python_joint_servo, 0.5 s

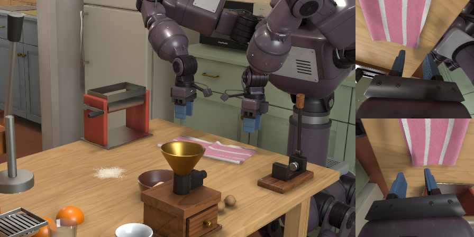R joints 121 82 -121 135 -99 55 -28, 497 -253 96, 0 1 -100, 97 24 0, 43. L joints 142 27 -124 129 86 -38 47, 435 -4 91, 3 1 -100, -97 -24 -3, 43. Torso joints 149. Camera 2010 1027 682, -72 -63 -29, -66 75 3
right.servo_j([2.115, 1.423, -2.113, 2.354, -1.730, 0.967, -0.488])
right.gripper.move(0.043)
left.servo_j([2.472, 0.471, -2.168, 2.254, 1.502, -0.657, 0.816])
left.gripper.move(0.043)
torso.move(0.149)

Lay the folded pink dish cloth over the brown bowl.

right.servo_j([2.074, 1.405, -2.084, 2.329, -1.742, 0.964, -0.194])
left.servo_j([2.438, 0.482, -2.171, 2.232, 1.498, -0.664, 1.087])
